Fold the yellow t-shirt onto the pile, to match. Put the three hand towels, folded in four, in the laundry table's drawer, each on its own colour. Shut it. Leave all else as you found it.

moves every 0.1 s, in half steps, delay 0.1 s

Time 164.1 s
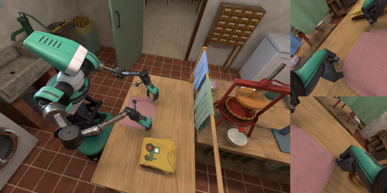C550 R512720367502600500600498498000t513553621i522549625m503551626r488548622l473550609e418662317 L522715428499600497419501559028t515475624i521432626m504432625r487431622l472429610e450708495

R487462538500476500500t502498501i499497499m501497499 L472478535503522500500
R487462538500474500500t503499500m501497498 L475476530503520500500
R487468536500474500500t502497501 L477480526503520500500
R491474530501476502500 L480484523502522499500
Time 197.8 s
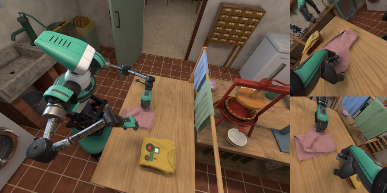C550 R485698351500600499588500547030t515524624i521569625m504569626r488570621l472572609e390666302 L508729421500600496525504597043t515482624i521424625m504424625r487423622l473421610e462705503

hold
hold
hold
Lt501495500i500505500m500505500r500505500l500503500
L500502500
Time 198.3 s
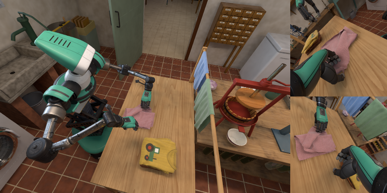C550 R485698351500600499588500547030t515524624i521569625m504569626r488570621l472572609e390666302 L508730422500600497525503597043t514482624i521424625m504424625r487423622l473421610e462705503

Lm500505500r500505500l500503500
Lt501496500i500505500m500505500r500505500l500503500
Lt500496500m500505500r500505500l500503500
Li500505500m500505500r500505500l500503500
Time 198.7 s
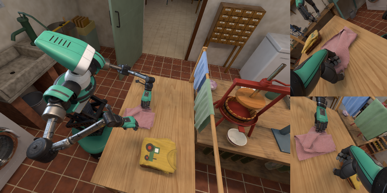C550 R485698351500600499588500547030t515524624i521569625m504569626r488570621l472572609e390666302 L508730422500600497525503597034t515479624i521430625m504431625r487430622l473425610e462705503

Lt500496500i500505500m500505500r500505500l500504500
Lt500495500i500505500m500505500r500505500l500504500
Li500505500m500505500r500505500l500504500
Lt500495500i500505500m500505500r500505500l500505500
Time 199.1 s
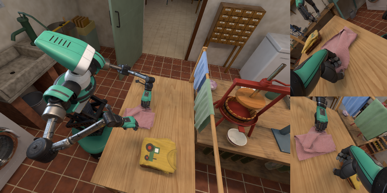C550 R485698351500600499588500547030t515524624i521569625m504569626r488570621l472572609e390666302 L508730422500600497525503597025t515477624i521436625m504437625r487437622l473430610e462705503

L500504500t500495500i500505500m500505500r500505500l500505500
Lt500494500i500505500m500505500r500505500l500506500
Lt500494500i500505500m500505500r500505500l500506500
Lt500493500i500505500m500505500r500505500l500506500
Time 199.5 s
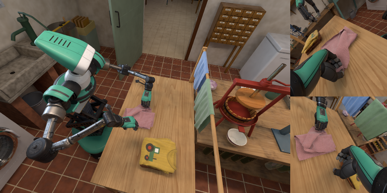C550 R484698351500600499588500547030t515524624i521569625m504569626r488570621l472572609e390666302 L508730422500600497525503597016t515474625i521442625m504443625r487443622l473436610e462705503

Lt500492500i500505500m500506500r500505500l500506500
Lt500492500i500506500m500506500r500505500l500506500
Lt500490499i500506499m500506499r500505500l500506500
Lt500489499i500507499r500505500l500506499
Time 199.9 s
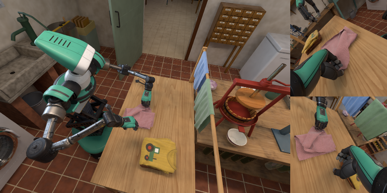C550 R484698351500600499588500547030t515524624i521569625m504569626r488570621l472572609e390666302 L508730422500600497525503597007t515470626i521447626m504449626r487448622l472443610e462705503

Lt501489499m500503500l500506499
Lt501491499
Lt501491499i500502499m500501500
Lt501488496i499505498m501503498
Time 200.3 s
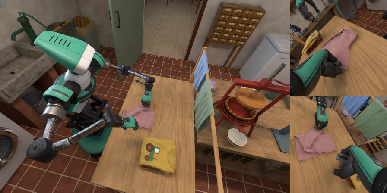C550 R484698351500600499588500547030t515524624i521569625m504569626r488570621l472572609e390666302 L508730422500600497525503597000t514466626i522450626m504452626r487453622l472450609e462705503

Lt502482495i499508497m501504498
Lt503476492i498511496m501505497
Lt503474491i498512495m500506497
L499504498
hold
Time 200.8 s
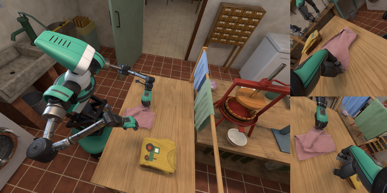C550 R484698351500600499588500547030t515524624i521569625m504569626r488570621l472572609e390666302 L508730422500600496525503597000t514465626i520450626m504452626r487453622l472451609e462705503

hold
L500502500
L500492497
L501482494501498502500
L503472490501494502500
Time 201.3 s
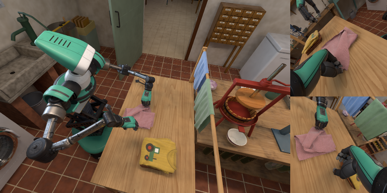C550 R485698351500600499588500547030t515524624i521569625m504569626r488570621l472572609e390666302 L508729421500600496525503597000t513464626i519449626m503453626r487453622l472451609e462705503

L500468487503492500500
L501464482502492499500e512480493
L501466479503492500500
L502478486
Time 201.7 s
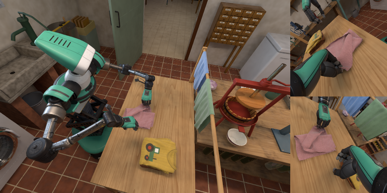C550 R485698351500600499588500547030t515524624i521569625m504569626r488570621l472572609e390666302 L509722418500600498520502598000t513464626i519449626m503453626r487453622l472451609e464702501

L499492496500496500500
hold
hold
L502486486503494500500
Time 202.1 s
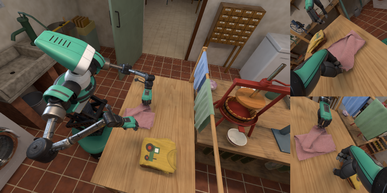C550 R485698351500600499588500547030t515524624i521569625m504569626r488570621l472572609e390666302 L509720417499600498517502599000t513464626i519449626m503453626r487453622l472451609e465701500

L502472470503486500500
L502466460506482501500
L502468458506480501500
L504472451506476501500
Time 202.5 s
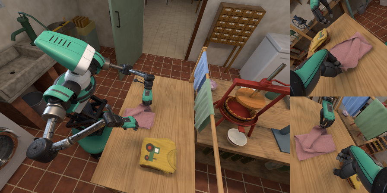C550 R485698351500600499588500547030t515524624i521569625m504569626r488570621l472572609e390666302 L509715411499600501508499600000t513464626i519449626m503453626r487453622l472451609e467698497

L504476448506474501500
L505480445507474499500
L505486445507472499500
L505492442506472501500
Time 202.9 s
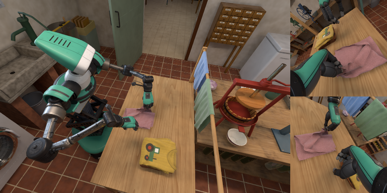C550 R485698351500600499588500547030t515524624i521569625m504569626r488570621l472572609e390666302 L510711401498600506490494599000t513464626i519449626m503453626r487453622l472451609e470695488

L505498442506472501500
L505504445507472499500
L504508448507474499500
L503514452506476501500
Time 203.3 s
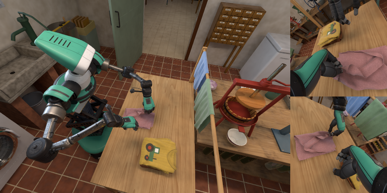C550 R485698351500600499588500547030t515524624i521569625m504569626r488570621l472572609e390666302 L511711389495599510470489595000t513464626i519449626m503453626r487453622l472451609e472691478

L502518455506478501500
L502524460504480499500
L503526465504482499500
L502528470503484500500
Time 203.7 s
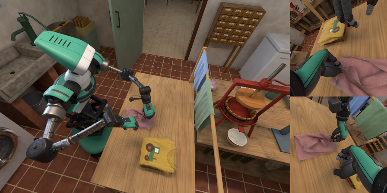C550 R485698351500600499588500547030t515524624i521569625m504569626r488570621l472572609e390666302 L512714381493599513458485589000t513464626i519449626m503452626r487453622l472451609e471689469

L500528474503488500500
L501528482502490499500
L500528484502492499500
L501526489
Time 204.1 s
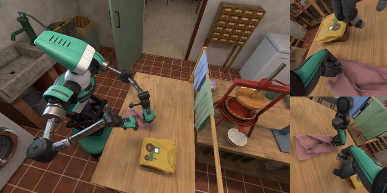C550 R485698351500600499588500547030t515524624i521569625m504569626r488570621l472572609e390666302 L512721375491599514449483584000t513464626i519449626m503452626r487453622l472451609e470690463

L499524493500496500500
L500516497
hold
hold
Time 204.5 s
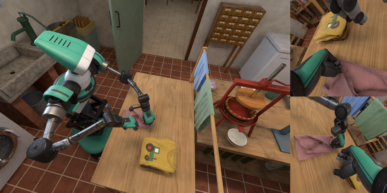C550 R485698351500600499588500547030t515524624i521569625m504569626r488570621l472572609e390666302 L512725374491598515447483583000t513464626i519449626m503452626r487453622l472451609e469692462

hold
hold
R494504515500486500500t500494500i500506500m500506499r500506500l500506500
R488508530500474500500t500490500i500510500m500510499r500510500l500509500
R482512542500468500500m500509500l500509500
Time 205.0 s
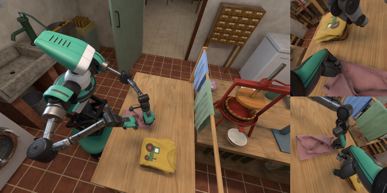C550 R484698353500600499585500552035t515522624i521572625m504572625r488573622l472575609e390666302 L512725374491599514447483583000t513464626i519449626m503452626r487453622l472451609e469692462

R479514547500468500500e508500501
R476514553500466500500i500502500e512498503
R475516556500466500500e515500503
R478518559500468500500
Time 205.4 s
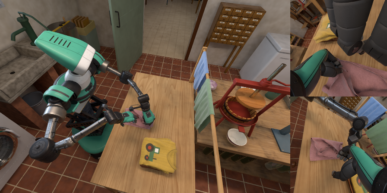C550 R480701363500600499571500571050t515514624i521579625m504579625r488580621l472582609e393666302 L512725374491599514447483583000t513464626i519449626m503452626r487453622l472451609e469692462

R478522559501468502500
R481520556501468502500
R484522554500468500500
R490524549500468500500
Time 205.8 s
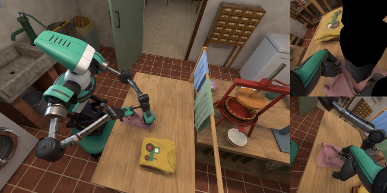C550 R476705373500600499555501583050t515514624i521579625m504579625r488580621l472582609e398668303 L512725374491599514447483583000t513464626i519449626m503452626r487453622l472451609e469692462

R497526541502468499500
R502532534504472499500
R505538532506478498500
R504542525506480498500
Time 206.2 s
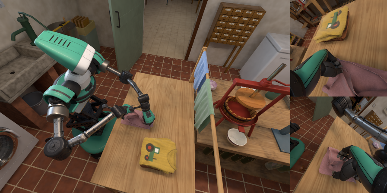C550 R475711382501600500536500593050t515514624i521579625m504579625r488580621l472582609e404670305 L512725374491599514447483583000t513464626i519449626m503452626r487453622l472451609e469692462

R505542516507482497500e513514507
R502540509
R500538503
R498536501500500500500
